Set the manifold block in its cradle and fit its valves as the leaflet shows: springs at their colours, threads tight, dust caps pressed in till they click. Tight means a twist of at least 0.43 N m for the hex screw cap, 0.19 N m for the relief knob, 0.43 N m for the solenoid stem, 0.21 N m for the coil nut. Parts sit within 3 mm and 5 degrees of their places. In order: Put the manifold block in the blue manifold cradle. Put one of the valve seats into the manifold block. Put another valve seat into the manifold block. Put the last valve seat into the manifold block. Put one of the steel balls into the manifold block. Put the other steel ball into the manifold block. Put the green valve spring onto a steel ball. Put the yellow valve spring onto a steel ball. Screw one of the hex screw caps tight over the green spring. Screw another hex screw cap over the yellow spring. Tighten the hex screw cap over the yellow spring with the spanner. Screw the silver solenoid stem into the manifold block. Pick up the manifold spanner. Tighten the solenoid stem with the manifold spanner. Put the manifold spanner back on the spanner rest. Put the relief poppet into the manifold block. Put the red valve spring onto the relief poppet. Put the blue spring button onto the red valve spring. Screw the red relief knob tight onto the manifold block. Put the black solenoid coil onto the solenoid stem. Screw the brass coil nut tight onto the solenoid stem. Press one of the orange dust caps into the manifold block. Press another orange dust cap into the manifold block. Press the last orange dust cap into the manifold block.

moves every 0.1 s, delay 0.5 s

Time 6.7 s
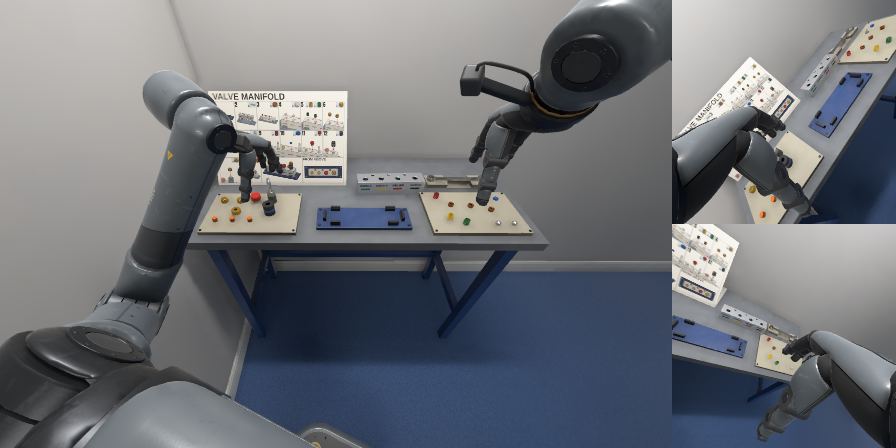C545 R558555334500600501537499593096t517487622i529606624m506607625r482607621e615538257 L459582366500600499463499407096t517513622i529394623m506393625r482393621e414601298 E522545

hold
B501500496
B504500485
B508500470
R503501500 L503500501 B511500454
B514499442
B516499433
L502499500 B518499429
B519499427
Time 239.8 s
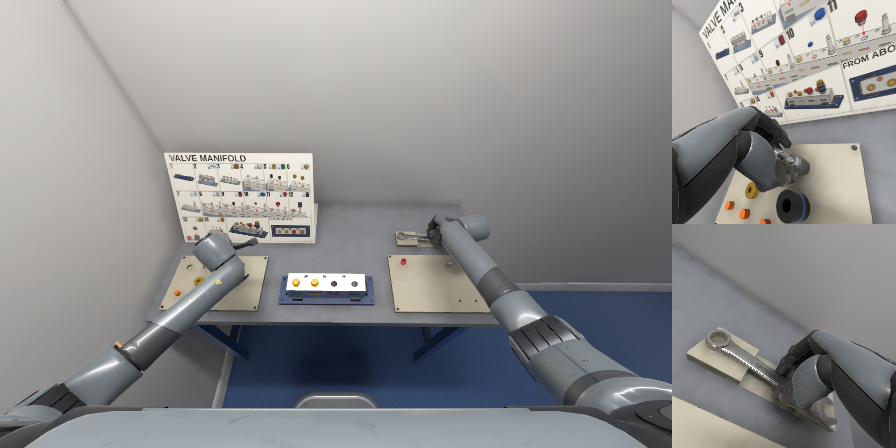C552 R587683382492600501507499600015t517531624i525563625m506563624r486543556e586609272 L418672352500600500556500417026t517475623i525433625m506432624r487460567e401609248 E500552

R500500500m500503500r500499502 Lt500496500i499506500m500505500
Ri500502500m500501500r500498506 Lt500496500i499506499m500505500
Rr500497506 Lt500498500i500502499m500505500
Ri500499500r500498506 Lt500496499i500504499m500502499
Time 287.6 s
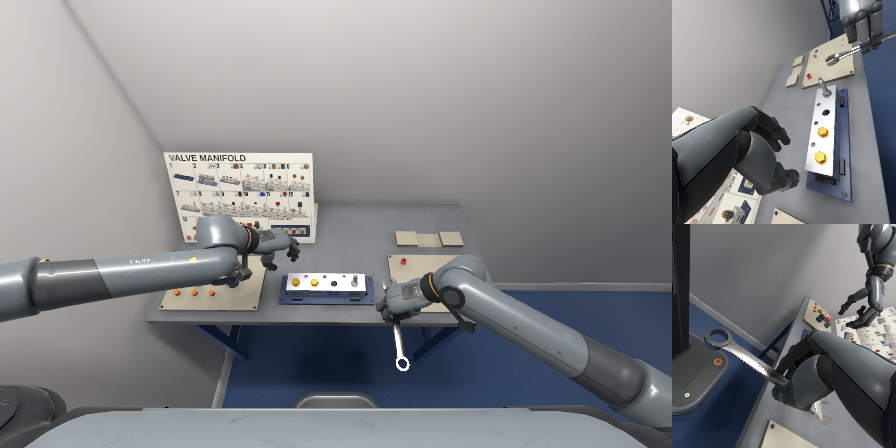C552 R538662304501600500400501503015t517532623i525563625m506564624r486543556e616592239 L463651336500600500422500438038t516481623i526426625m506426625r487459566e379565268 E500552

R527499521500519500500 L453513520500472501500
R526499522500518499500 L458515526500480501500
R524500524500518499500 L463516528500485501500
R523500527501518500500 L466515528500488501500
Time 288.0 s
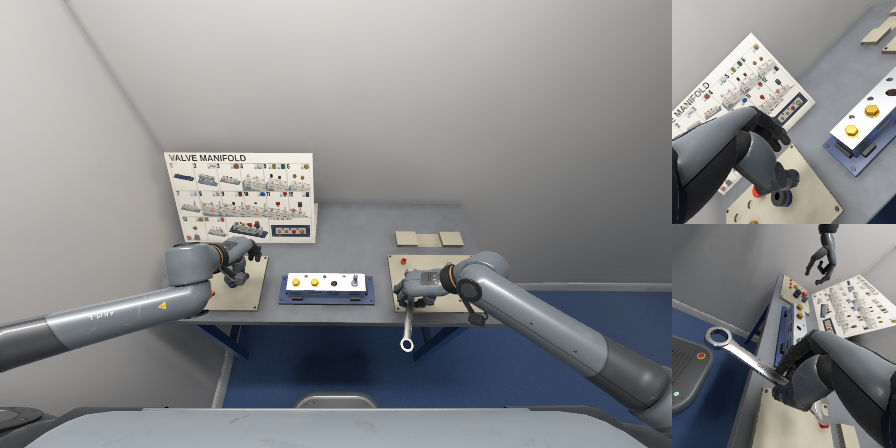C552 R551662315501600499405501533015t517532623i525563625m506564624r486543556e618590236 L439651333501600500488500401038t516481623i526426625m506426625r487459566e375568251 E500552

R521501530501518500500 L469514527500489501500
R518502533500518499500 L472513525501490500500
R515503536500518499500 L477511520501492500500
R513503539500518500500 L484507513500495501500
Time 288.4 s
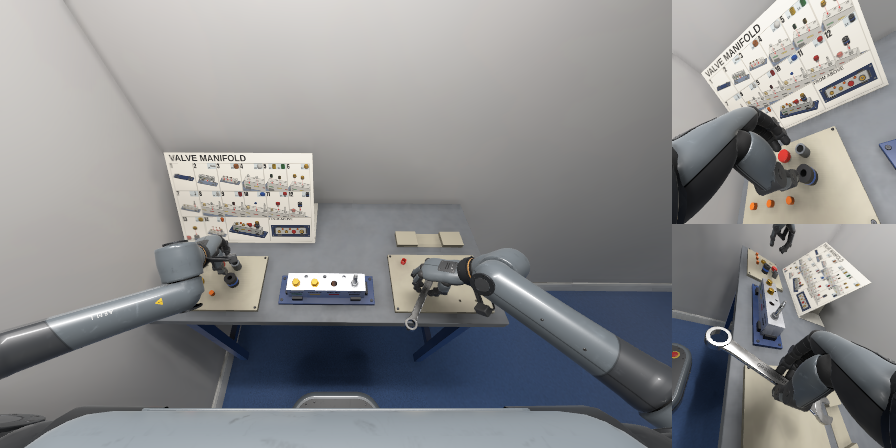C552 R562661322500600499416501555015t517532623i525563625m506564624r486543556e618590233 L421655338501600500528500404038t516481623i526426625m506426625r487459566e375572249 E500552

R512503540501518500500 L492503506500497501500
R512504540501518499500
R512504540500518499500 L500500499
R512503540500518499500
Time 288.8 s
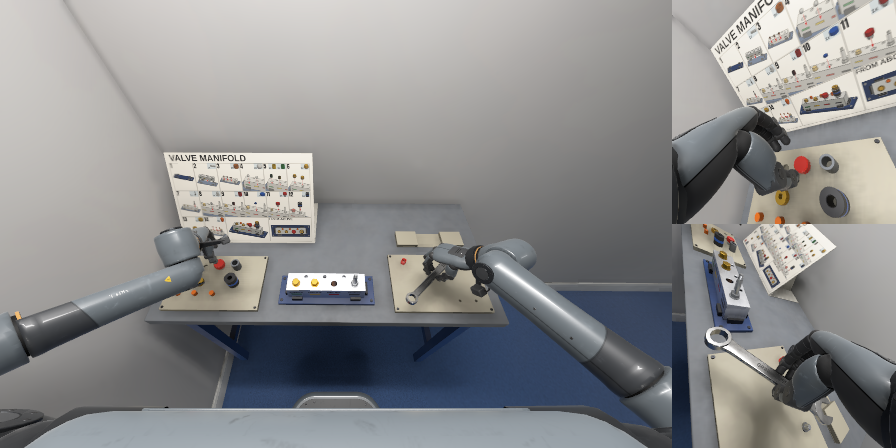C552 R572662336500600498437501577015t517532623i525563625m506564624r486543556e614595236 L406662351501600500546500411038t516481623i526426625m506426625r487459566e379579254 E500552

R512503540501518499500
R512505540501519499500
R513506540501519499500
R511511535501516499500
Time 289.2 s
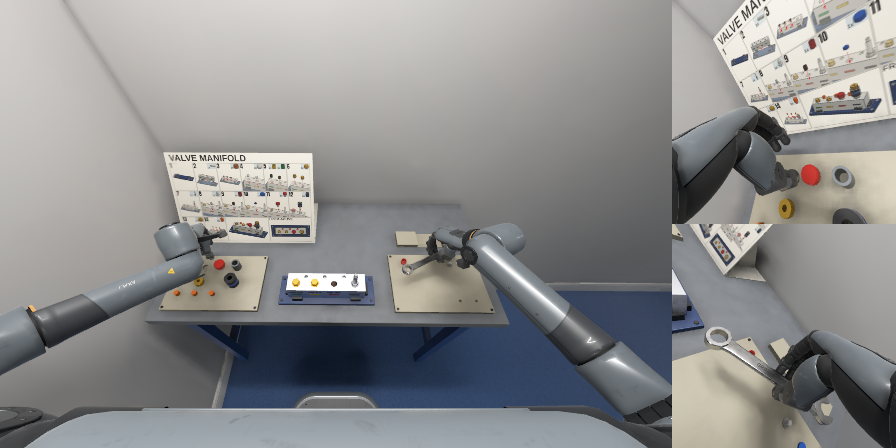C552 R578664353499600498460501592015t517532623i525563625m506564624r486543556e608602246 L401664354500600500550500414038t516481623i526426625m506426625r487459566e380581255 E500552

R507522524501511500500
R503529512500505499500
R501527504500502499500
R500519501
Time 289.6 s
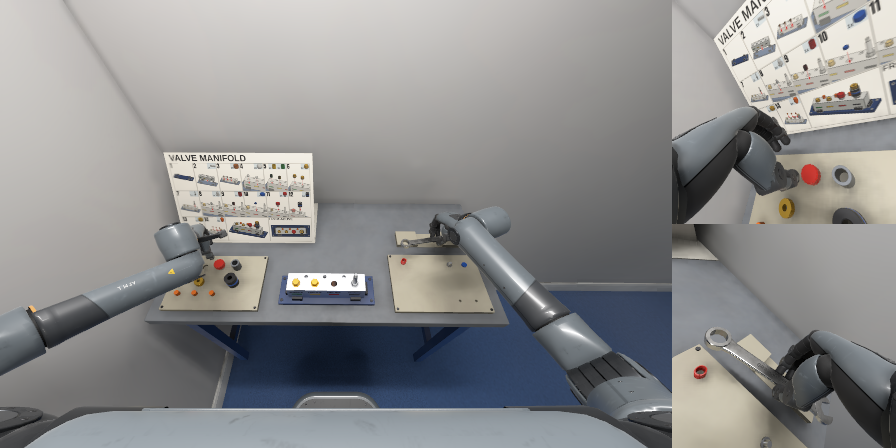C552 R583666371498600498487501599015t517532623i525563625m506564624r486543556e599606259 L401664354500600500550500414038t516481623i526426625m506426625r487459566e380581255 E500552

R500509499
hold
hold
R500499500501500500500
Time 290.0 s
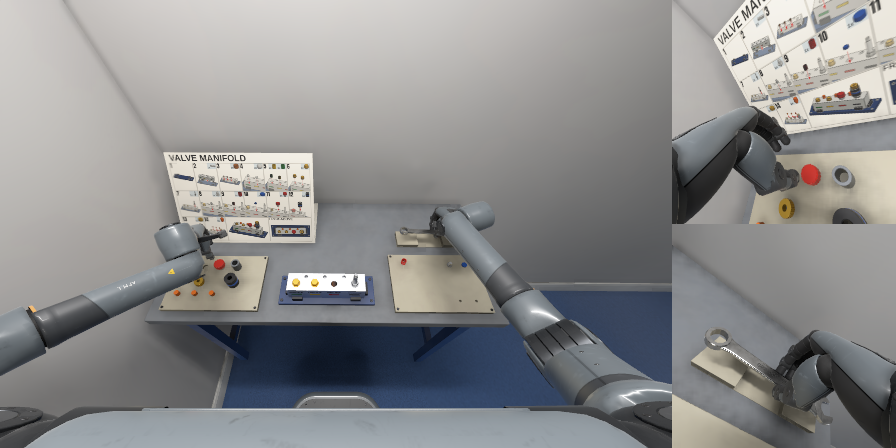C552 R587673381497600499504502600015t517532623i525563625m506564624r486543556e589607270 L401664354500600500550500414038t516481623i526426625m506426625r487459566e380581255 E500552

hold
hold
hold
hold
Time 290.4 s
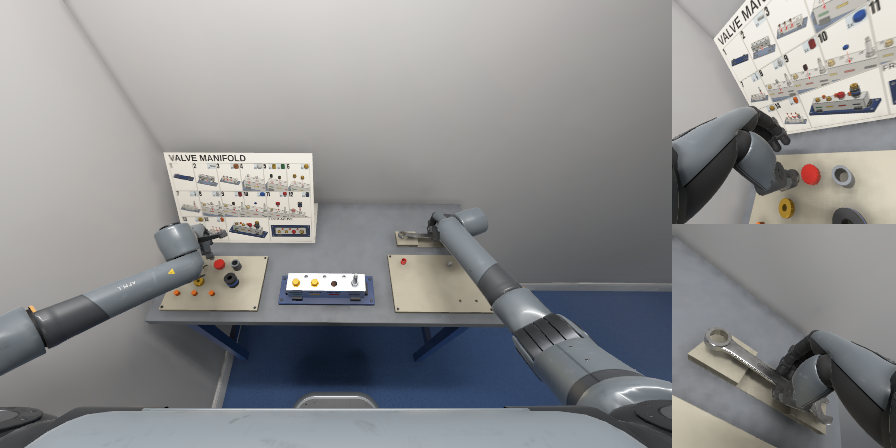C552 R587680382498600499504501600015t517532623i525563625m506564624r486543556e587608272 L401664354500600500550500414038t516481623i526426625m506426625r487459566e380581255 E500552

hold
hold
hold
R500503499500501499500
R500506499500502498500
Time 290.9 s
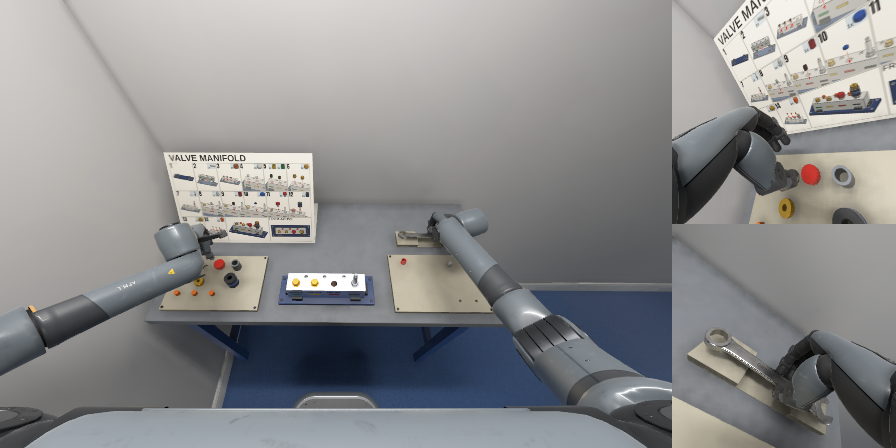C552 R587680382498600500504501600015t517532623i525563625m506564624r486543556e587608272 L401664354500600500550500414038t516481623i526426625m506426625r487459566e380581255 E500552

R500507499
R500505500
R500504500
R500502500
hold
R500501499
L501500500
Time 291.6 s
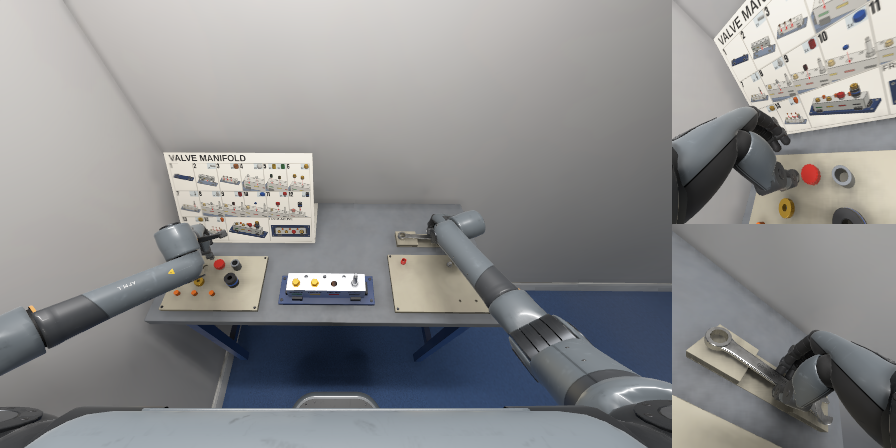C552 R587682382500600499506501600015t517532623i525563625m506564624r486543556e586609272 L401664354500600500550500414038t516481623i526426625m506426625r487459566e380581255 E500552

hold
Rt502514496i499491497m500495498
Rt501505499i500497499m500498499
Rt500499500i500501500m500501500
R500500500t500499500i500501500m500501500
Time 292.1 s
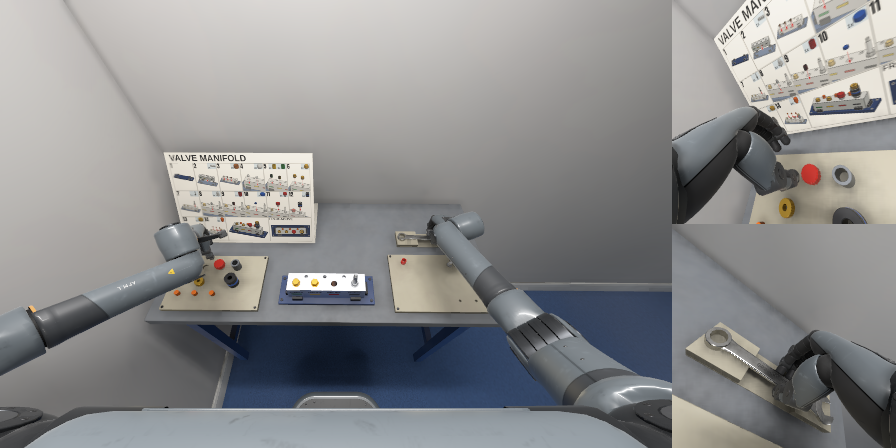C552 R587683382500600500506500600015t517532623i525563625m506564624r486543556e585609272 L401664354500600500550500414038t516481623i526426625m506426625r487459566e380581256 E500552

Rt500498500i500502500m500502500
R500500500t500498500i500502500m500502500
Rt500496500i500504500m500504500
R500496500t500496500i500503500m500502500r500499502
R500491500r500499505
R500486500r500498506
R501484498r500498506
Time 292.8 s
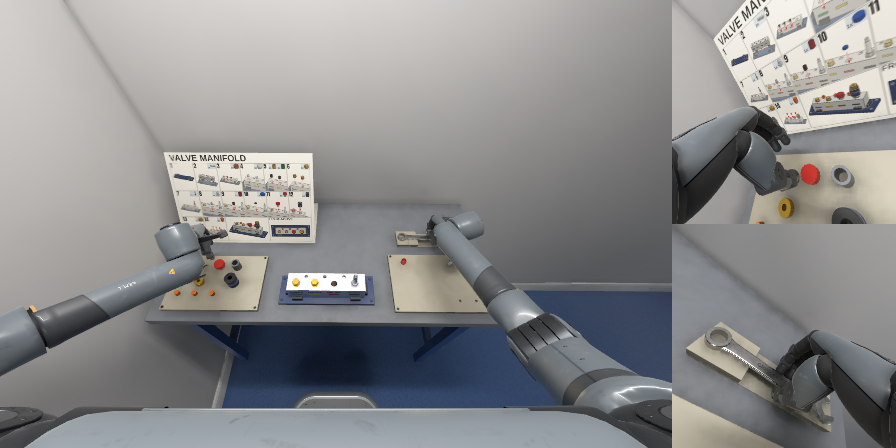C552 R587683382500600499506501600020t516529624i525565625m506566624r486543556e585609272 L402664354500600500550500414038t516481623i526426625m506426625r487459566e380581256 E500552

R505482492500498500500r500499505
R508481487500496500500
R509484486500495500500
R507488488500496501500r500500501
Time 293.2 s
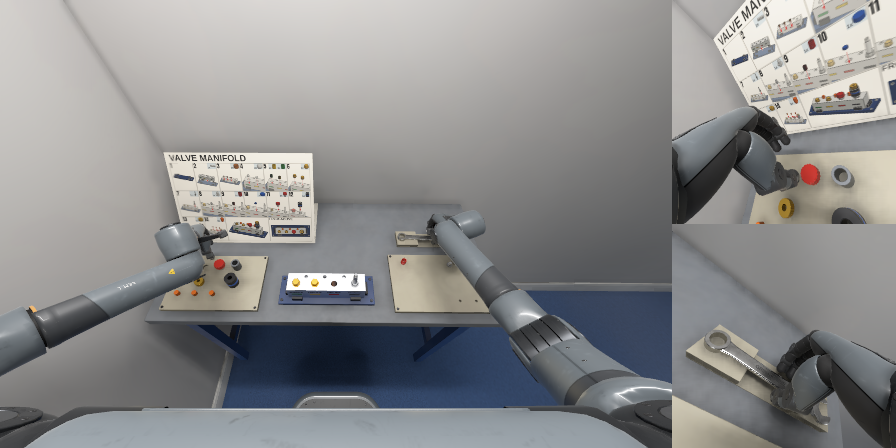C552 R587681382500600500506500600026t516525624i525568625m506569624r487541560e586609272 L402664354500600500550500414038t516481623i526426625m506426625r487459566e380581256 E500552

R504494493500498501500
R501498498500499500500
hold
hold
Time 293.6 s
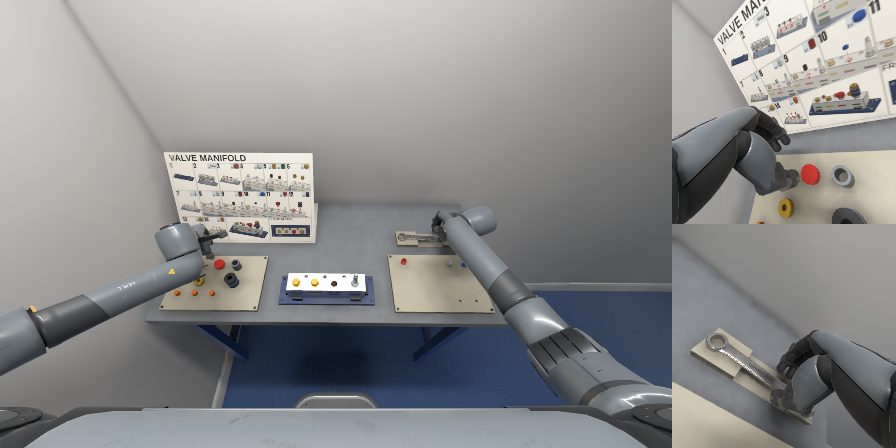C552 R589674379500600500503500600027t516525624i525568625m506568624r487540566e591608267 L402664354500600500550500414038t516481623i526426625m506426625r487459566e380581255 E500552

hold
Rt500496501i500505501m500496498
Rt500484502i501517503m500484487
Rt501472501i503529501m500477470
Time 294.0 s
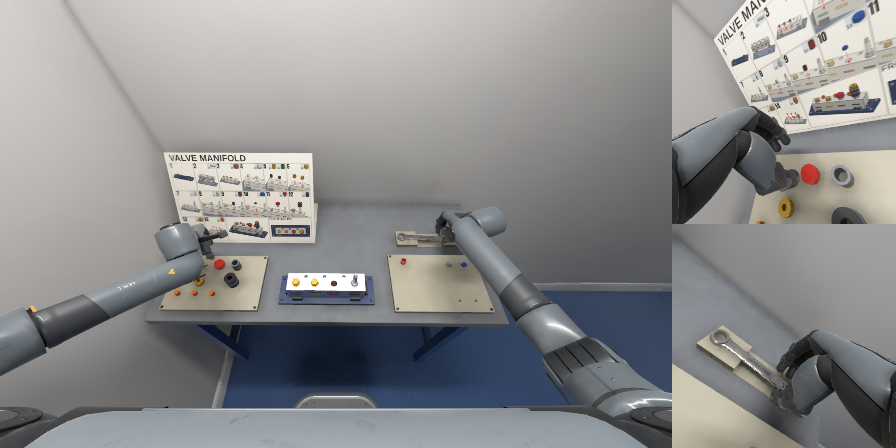C552 R591671376500600500499500600027t516525624i525568625m506568624r487540566e595608263 L402664354500600500550500414038t516481623i526426625m506426625r487459566e380581256 E500552

Rt501469497i503529497m500482460
R500500500t501478496i502518496m500493468
Rt500489497m500498485
Rm500499494
Rm500500497
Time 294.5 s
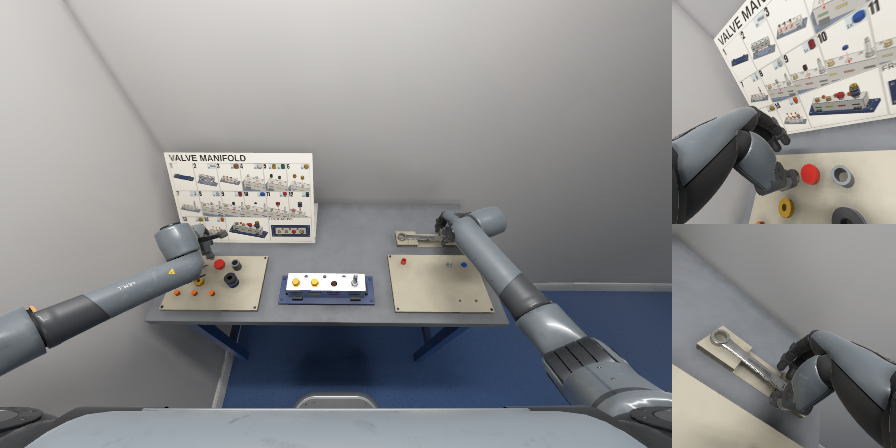C552 R591671376500600500499500600033t516520625i526576627m506561620r487540566e595608263 L402664354500600500550500414038t516481623i526426625m506426625r487459566e380581256 E500552

R501500499t500504501i500498501
R503501493t500510502i499492501
R505503485t500510501i499489500
R508505475t500511499i499489498
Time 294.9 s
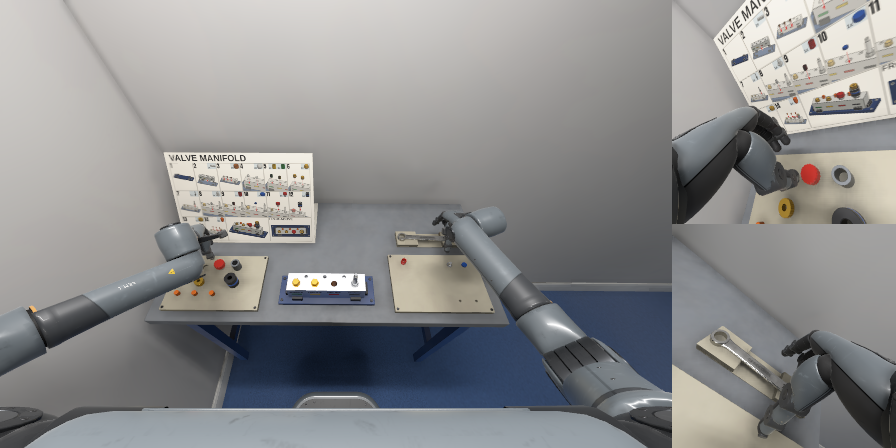C552 R591671376500600500499500600068t517489622i529603625m506544578r487540566e595608263 L402664354500600500550500414038t516481623i526426625m506426625r487459566e380581256 E500552

R510505469t500511494i499490493
R511507466t500513487i499488486
R510509468t500512486i499489487
R507512479t500510490i499490491
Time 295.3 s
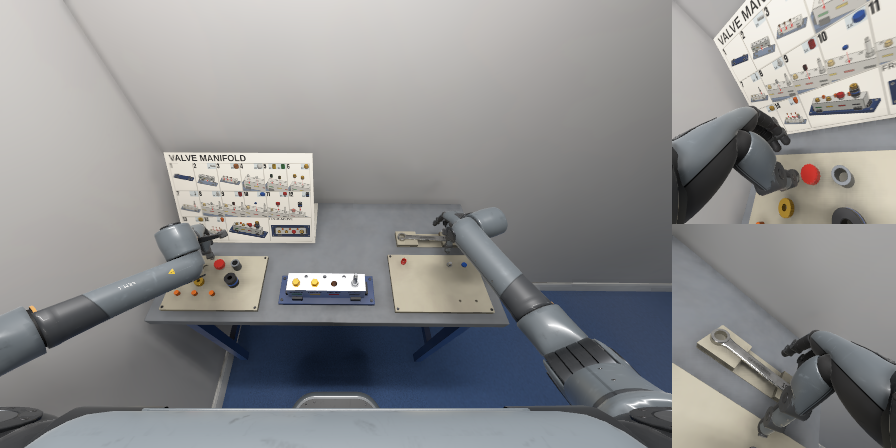C552 R591671375500600500499500600063t517492623i528600625m506544575r487540566e595608262 L402664354500600500550500414038t516481623i526426625m506426625r487459566e380581255 E500552

R503514490t500510496i499490497
R500510497t500501499i500499499
Rt500505499i499496499m500500498r500500498
Rt500503499i500498500m500501500r500500501
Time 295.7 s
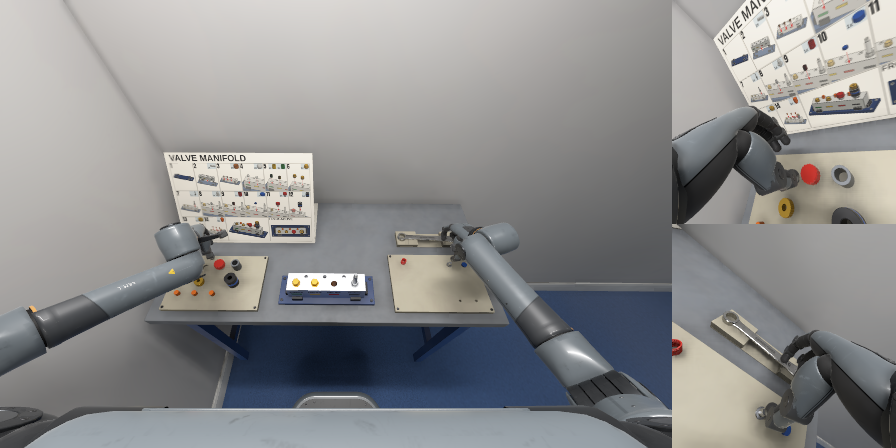C552 R595674363500600500500500600038t517509618i527582617m506544575r487540566e599609250 L402664354500600500550500414038t516481623i526426625m506426625r487459566e380581256 E500552

Rt500503500m500500501r500500501
Rt500499500i500499500m500500501
Rt500504499i499495498m500500498r500501498
Rt500499500i500499500m500500499r500501500
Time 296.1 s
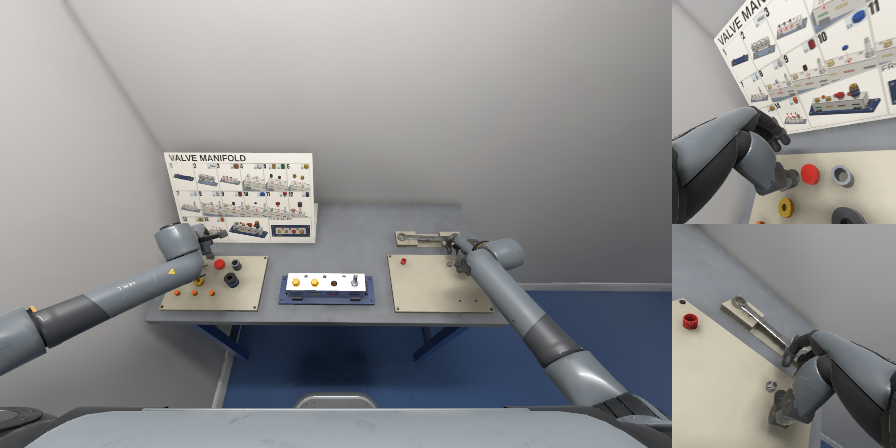C552 R597679356500600500499500600021t517520608i526571609m506544575r487540566e600609245 L402664354500600500550500414038t516481623i526426625m506426625r487459566e380581256 E500552

Rt500504499i500496499m500500499r500500499
R501501500t500501500i500499501m500500501r500500501
R502506500t500504501i500498501
R502512500t500502501i500501501r500500501
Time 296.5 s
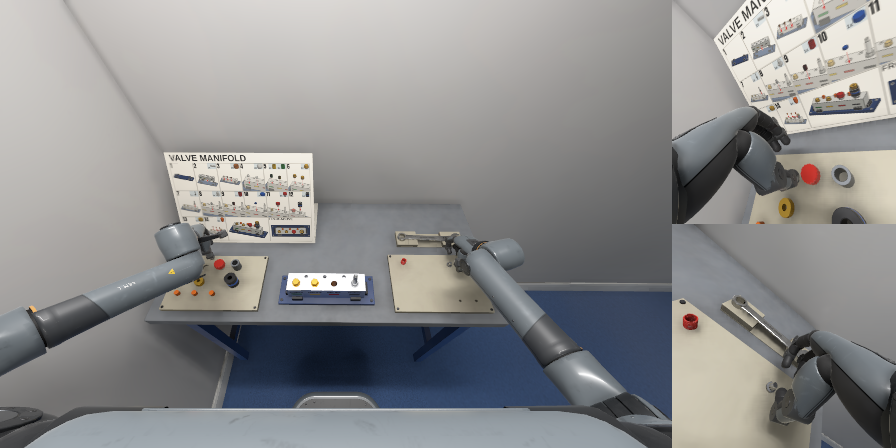C552 R597679357500600500499500600018t517522608i526569609m506544575r487540567e600609245 L402664354500600500550500414038t516481623i526426625m506426625r487459566e380581256 E500552

R501514500t500502499i500498499r500499500
R500512500t500501500i500499500
R500511500t500501499i500498499
R500511499t500505498i499494498m500500497r500500498
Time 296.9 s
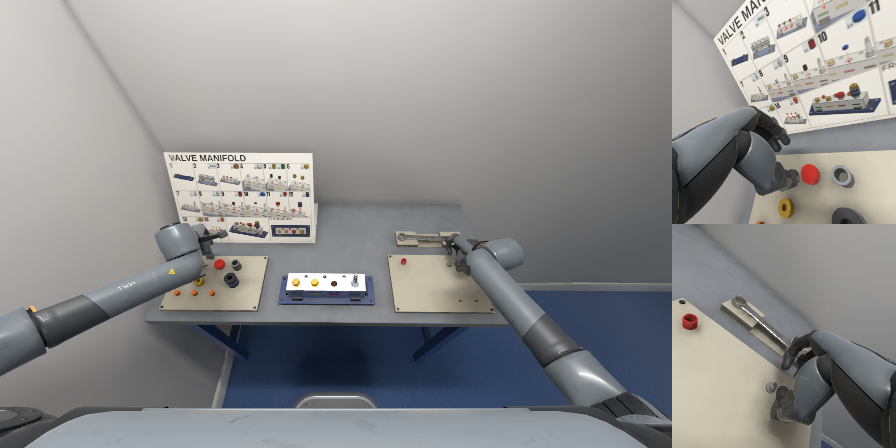C552 R597679356500600500499500600014t517525607i526566608m506544574r487541566e600609245 L402664354500600500550500414038t516481623i526426625m506426625r487459566e380581255 E500552

Rt500501500i500499500m500499500r500501500
R501502500i500502501m500500501
Rm500500502r500500501
R500500500i500502501
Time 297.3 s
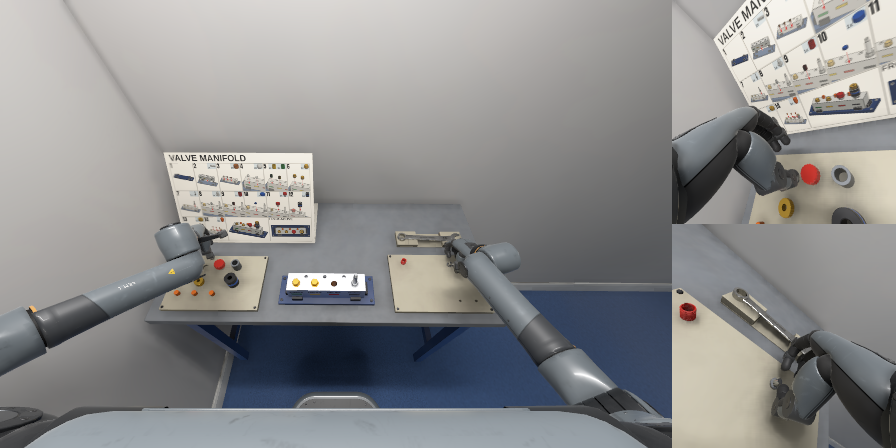C552 R598683357500600500499500600010t518528607i526564608m506544575r487540567e598610246 L402664354500600500550500414038t516481623i526426625m506426625r487459566e380581256 E500552

Rt500502501i500498501
Rt500505500i500496500
Ri500495500
Rt500499500i500495500
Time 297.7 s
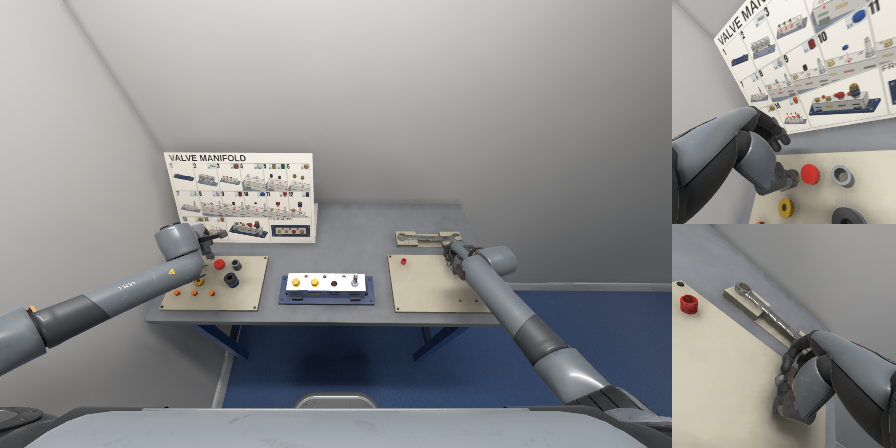C552 R598687357500600500499500600007t518530607i525562608m506544574r487540566e597611247 L402664354500600500550500414038t516481623i526426625m506426625r487459566e380581256 E500552

Ri500495500
Ri500499499
Rt501504498i500498498m500500499r500500499
Rt501508497i500495497m500500497r500500497
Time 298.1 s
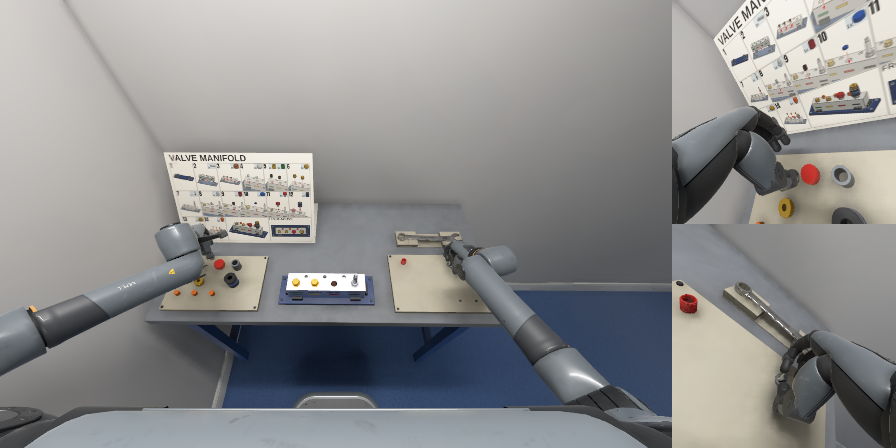C552 R598687357500600500499500600005t517531608i525561609m506544575r487540566e597611247 L402664354500600500550500414038t516481623i526426625m506426625r487459566e380581256 E500552

R500499500t501511496i499491496
R500494500m500500497r500500497
R500489500i499490495m500500497r500500497
R500486500m500500497r500500497
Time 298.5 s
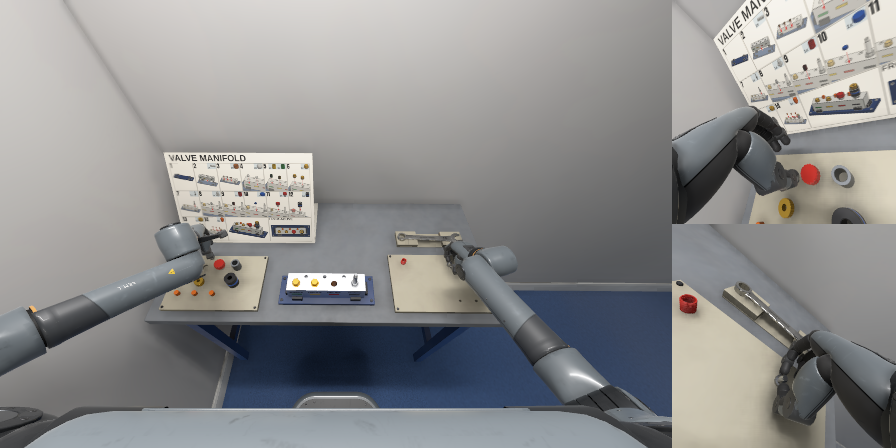C552 R598687357500600500499500600004t517530608i525557609m506544575r487540566e597611247 L402664354500600500550500414038t516481623i526426625m506426625r487459566e380581256 E500552

R498485499m500500497r500500497
R491483497500498500500m500500497r500500497
R481480495500495500500
R468479493500491500500m500500497r500501498
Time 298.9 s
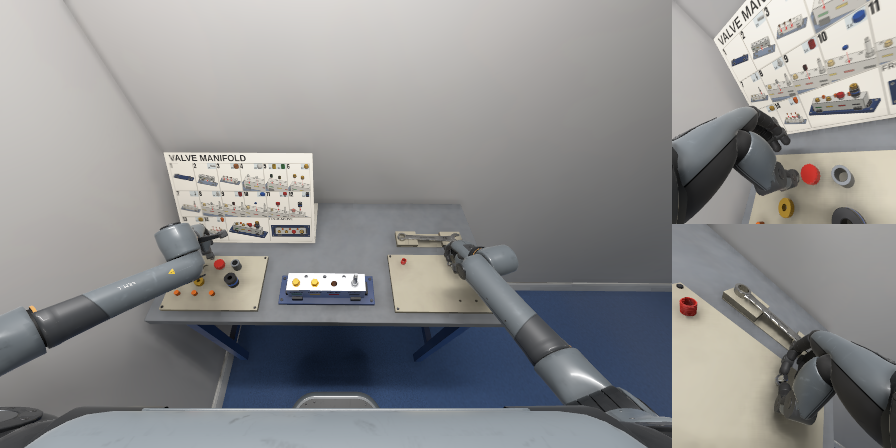C552 R598685357500600500499500600003t516531608i525557609m506544571r487540563e597611247 L402664354500600500550500414038t516481623i526426625m506426625r487459566e380581256 E500552

R457481490499489500500
R452481489499488500500
R451481489500487501500t503510495m500501498r500501499
R451481489500487501500
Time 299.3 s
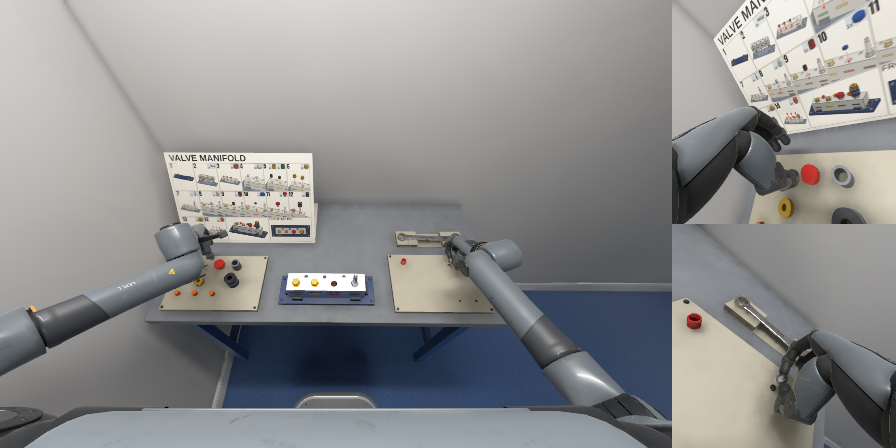C552 R595678356500600500497500600003t516531608i525557609m506544567r487540559e599609245 L401664354500600500550500414038t516481623i526426625m506426625r487459566e380581256 E500552

R452481489499487501500
R452480489499487500500
R451481489500487500500
R451481489500487501500
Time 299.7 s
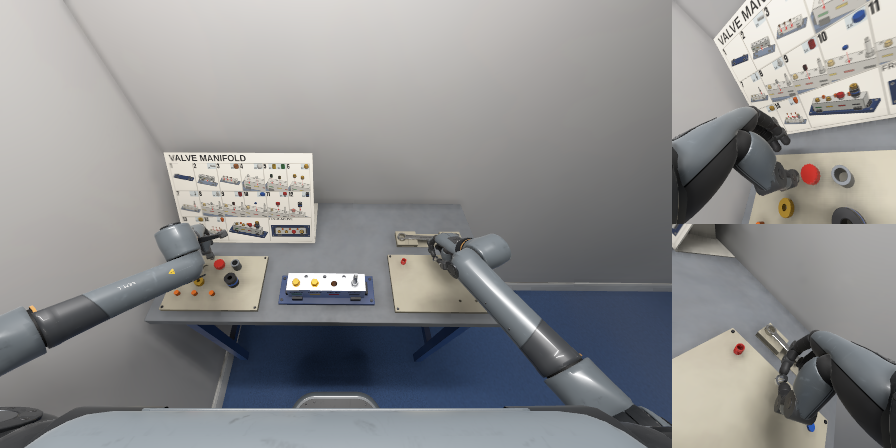C552 R579670352501600500484500599003t516531608i525557609m506544565r487541557e600609241 L402664354500600500550500414038t516481623i526426625m506426625r487459566e380581256 E500552

R451481489500487501500
R450482489500487501500
R450485489499487500500
R450490489499487500500
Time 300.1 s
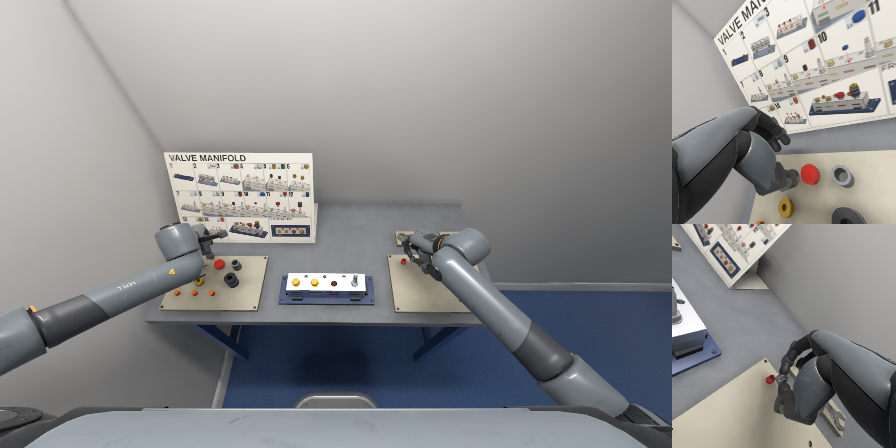C552 R556661347500600500462500593004t516531608i525557609m506545563r487542557e600609242 L402664354500600500550500414038t516481623i526426625m506426625r487459566e380581256 E500552

R449494489500487501500
R448497488500487501500
R449499488500487500500
R454502489500488500500
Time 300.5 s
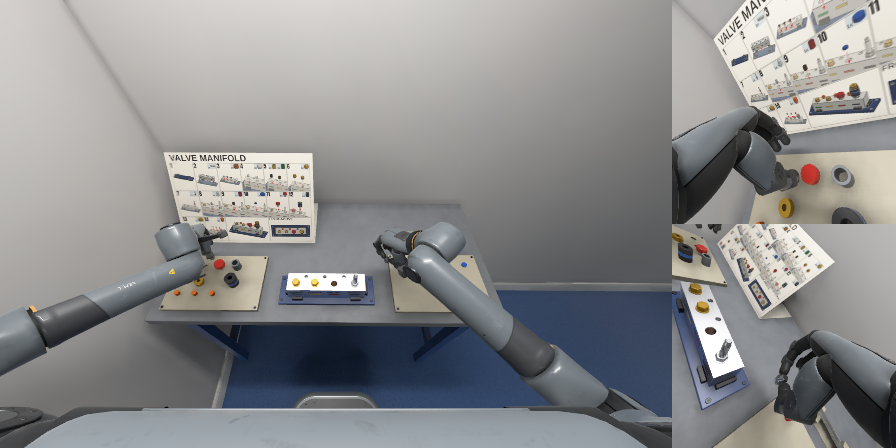C552 R534653342500600500445500584004t516531608i525557609m506545563r487542557e598610246 L402664354500600500550500414038t516481623i526426625m506426625r487459566e380581256 E500552

R461506491500489501500
R477511494500493501500
R492516497t504510496i499490494r500501500
R499517499
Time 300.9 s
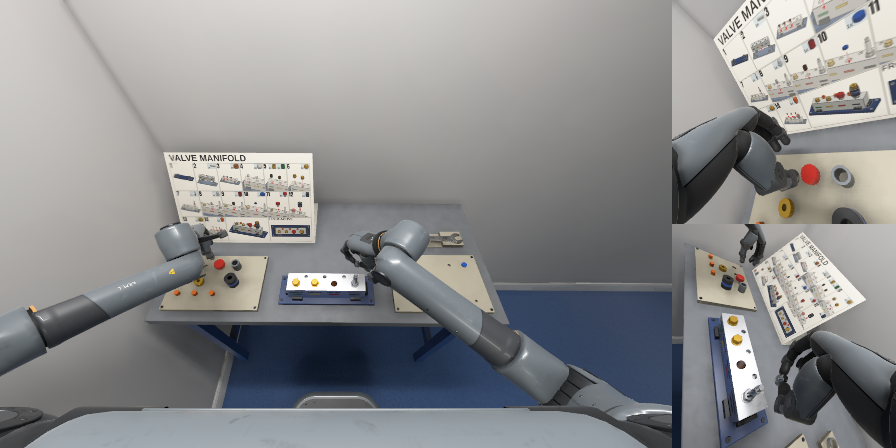C552 R515651337500600500432500573004t516531608i525557609m506545563r487542557e591613254 L402664354500600500550500414038t516481623i526426625m506426625r487459566e380581256 E500552

R501516500
R501515500
R500515500
R500515500
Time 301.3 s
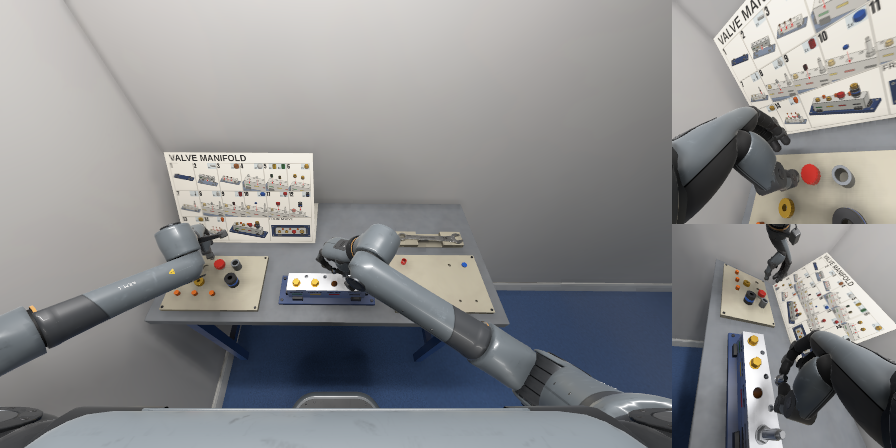C552 R499654334500600500421500562004t516531608i525557609m506545563r487542557e585615260 L402664354500600500550500414038t516481623i526426625m506426625r487459566e381581255 E500552

R500515499
R500513499
R500510500
R500507500
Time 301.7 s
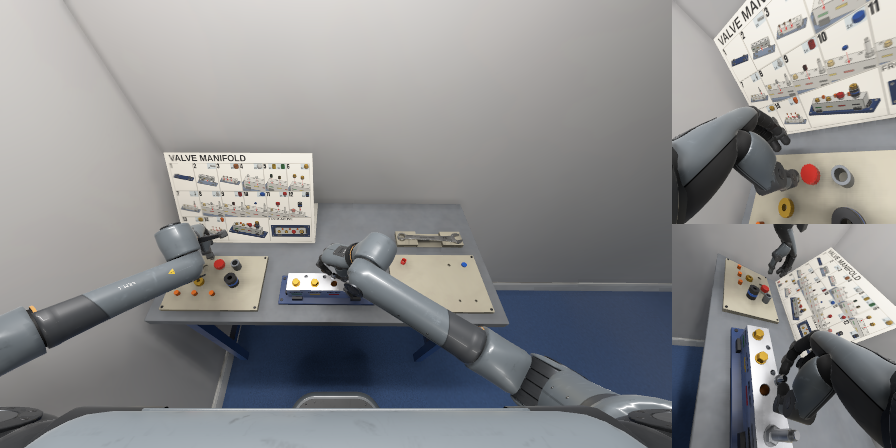C552 R498662334500600500421500562004t517531609i525557609m506545563r486543557e583616258 L402664354500600500550500414038t516481623i526426625m506426625r487459566e380581256 E500552

R500504500
R500502500
R500501500
hold
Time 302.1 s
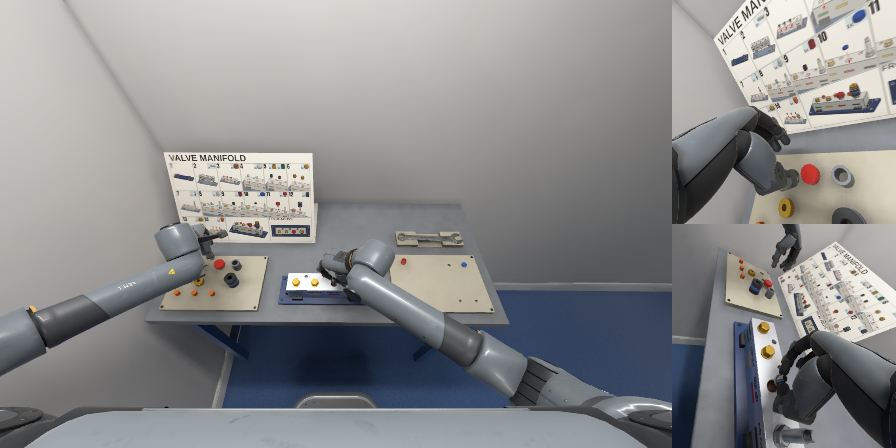C552 R498668334500600500421500562004t517530609i525557609m506545563r486543557e582616257 L402664354500600500550500414038t516481623i526426625m506426625r487459566e380581256 E500552

hold
hold
hold
hold
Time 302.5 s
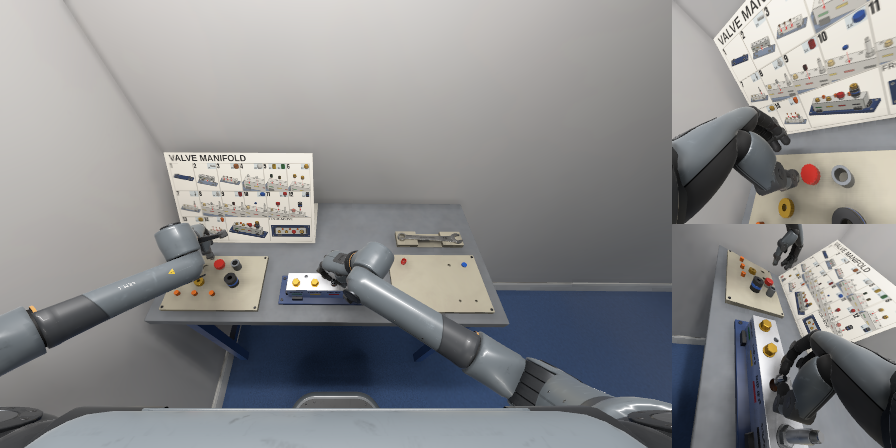C552 R498669333500600500421500562004t517530609i525557609m506545563r486543557e582617257 L402664354500600500550500414038t516481623i526426625m506426625r487459566e380581256 E500552

R501501501
R501502501
R501503501
R501503500
R500504499
R500504499
R500503500
R500503500
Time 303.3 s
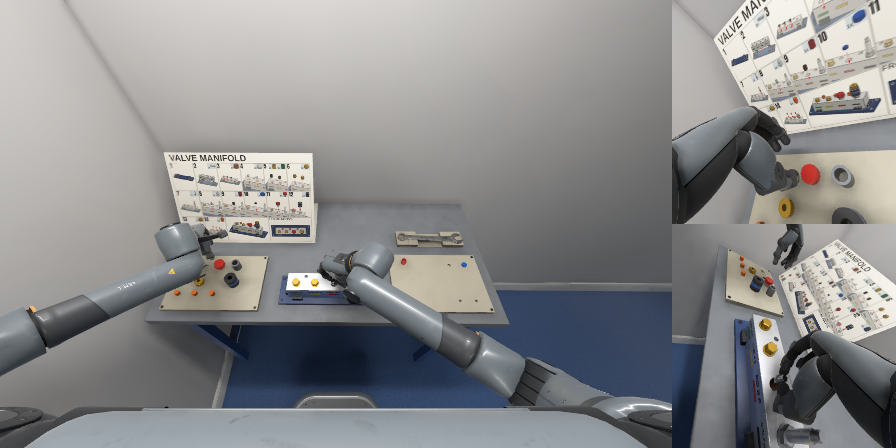C552 R498670334500600500421500562004t517530609i525557609m506545563r486543557e582617257 L402664354500600500550500414038t516481623i526426625m506426625r487459566e380581256 E500552

R500504500
R500504500
hold
hold
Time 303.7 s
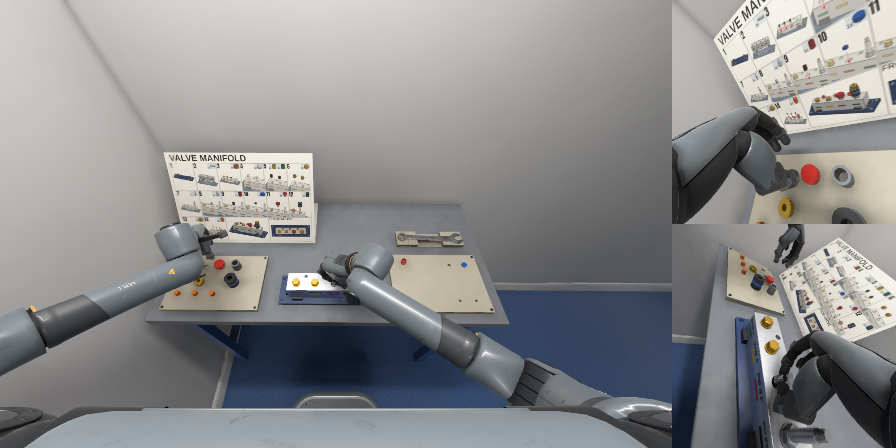C552 R498671334500600500421500562004t517530609i525557609m506545563r486543557e582617257 L402664354500600500550500414038t516481623i526426625m506426625r487459566e380581256 E500552

hold
Rt502506498i500495497
Rt499500500i500499500
Rt500499500i500501500
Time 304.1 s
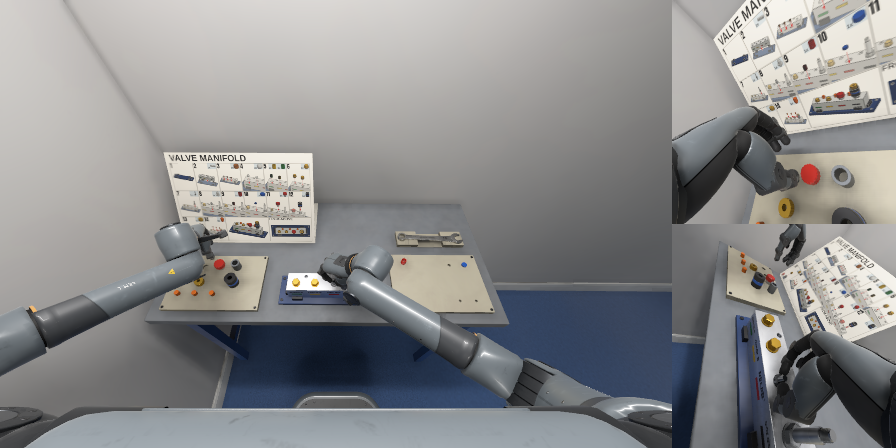C552 R498673334500600500421500562004t517530609i525557609m506545563r486543557e581617257 L402664354500600500550500414038t516481623i526426625m506426625r487459566e380581256 E500552

Rt500498500i500502500
Rt500497500i500504500m500500501
Rt500493501i501510500m500499505r500499504
Rt500494499i501510500m500498507r500497506
Rt501497499m500499507r500498507
